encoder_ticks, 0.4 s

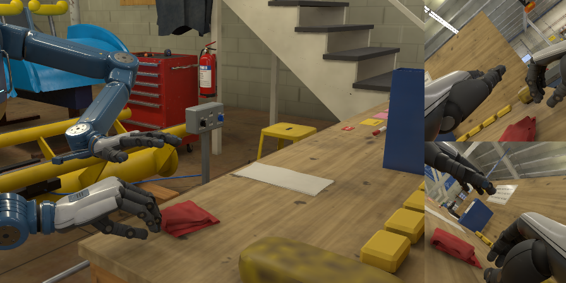R joints -31 99 -21 115 -82 -47 164, 628 -503 905, 71 20 -67, 65 17 74, 12, tips 21 50 177, 30 83 178, 6 83 178, -18 84 173, -39 87 155. L joints 76 5 -113 105 -27 -65 109, 628 -338 942, 57 -52 -64, -48 43 -77, 47, tips 94 -135 114, 37 -197 145, 6 -210 153, -24 -192 152, -55 -156 138. Torso joints 380. Camera 681 -1381 1345, 10 96 -28, 99 -11 -1
1701,3179,1814,3358,1115,1509,3910,12,21,50,177,30,83,178,6,83,178,-18,84,173,-39,87,155,2915,2100,767,3242,1746,1309,3293,47,94,-135,114,37,-197,145,6,-210,153,-24,-192,152,-55,-156,138,380

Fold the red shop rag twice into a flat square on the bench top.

1701,3179,1814,3358,1115,1509,3910,12,21,50,177,30,83,178,6,83,178,-18,83,173,-39,87,155,2916,2100,767,3242,1749,1309,3292,0,75,-116,123,24,-119,181,5,-114,168,-21,-132,164,-51,-134,141,380
